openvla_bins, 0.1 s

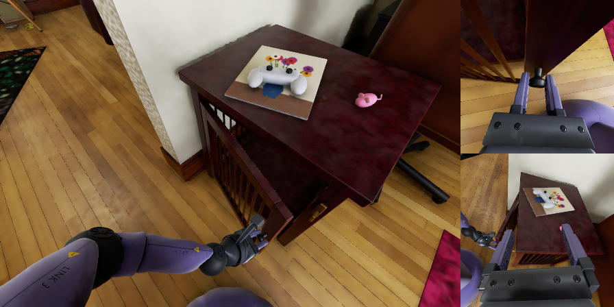R 280 -34 99, -55 -44 71, 66 -75 4, 68. L 85 241 536, 69 7 72, 49 68 -55, 22. Camera 907, 0 -58 -82

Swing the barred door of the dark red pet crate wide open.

128 128 128 128 128 128 255 111 133 124 128 134 137 0
